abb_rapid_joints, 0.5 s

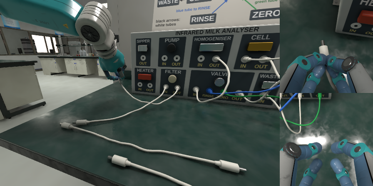R joints 80 102 -58 130 -96 70 9, 449 -368 230, 57 0 -82, -57 -71 -40, 22, tips 0 -18 123, 18 0 123, 0 18 123, -18 0 123. L joints 87 64 -85 114 -135 71 46, 576 259 109, 69 12 -71, 62 -61 50, 3, tips 0 5 123, 7 0 123, 0 -11 123, -10 0 122. Torso joints 343. Base. Head 19 19. Camera 167 30 195, 89 31 -33, 32 -95 0
T_ROB_R: MoveAbsJ [79.7,101.6,-57.8,130.4,-95.5,69.6,9.0], vmax, fine, tool0;
T_ROB_R: g_MoveTo 22.1;
T_ROB_R: Set_thumb [0.0,-17.8,123.1];
T_ROB_R: Set_index [18.0,0.0,122.8];
T_ROB_R: Set_middle [0.0,17.8,123.0];
T_ROB_R: Set_ring [-17.9,0.0,123.1];
T_ROB_L: MoveAbsJ [86.5,64.2,-84.9,114.4,-134.9,71.5,46.5], vmax, fine, tool0;
T_ROB_L: g_MoveTo 2.5;
T_ROB_L: Set_thumb [0.0,5.3,123.1];
T_ROB_L: Set_index [7.1,0.0,123.2];
T_ROB_L: Set_middle [0.0,-10.6,122.6];
T_ROB_L: Set_ring [-9.8,0.0,122.4];
Set_torso [342.6];
Set_base [0.0,0.0,0.0];
Set_head [19.0,19.0];

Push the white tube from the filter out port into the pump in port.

T_ROB_R: MoveAbsJ [79.9,101.6,-57.0,129.9,-94.8,70.3,8.5], vmax, fine, tool0;
T_ROB_R: g_MoveTo 22.6;
T_ROB_R: Set_index [18.1,0.0,122.8];
T_ROB_R: Set_middle [0.0,17.7,123.0];
T_ROB_R: Set_ring [-17.6,0.0,123.0];
T_ROB_L: MoveAbsJ [88.0,69.7,-83.9,116.6,-129.3,57.5,29.6], vmax, fine, tool0;
T_ROB_L: g_MoveTo 0.0;
T_ROB_L: Set_thumb [0.0,-1.0,119.6];
T_ROB_L: Set_index [-1.7,0.0,118.4];
T_ROB_L: Set_middle [0.0,-3.7,119.2];
T_ROB_L: Set_ring [-3.2,0.0,119.1];
Set_torso [337.3];
